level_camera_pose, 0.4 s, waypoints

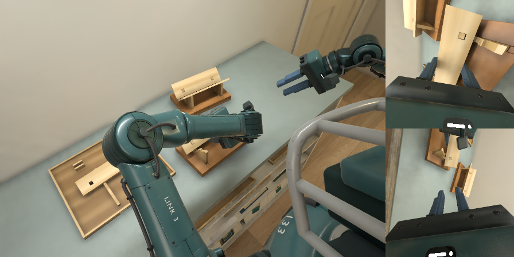R 255 482 574, -72 67 19, -65 -74 17, 26. L 27 601 517, -46 70 54, 45 71 -54, 57. Base. Camera 672, -2 75 66, 100 3 0
R564621394428567519435426517026 L507650379454570554545571446057 B500500500

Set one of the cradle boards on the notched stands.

L507650380454570554545571446069
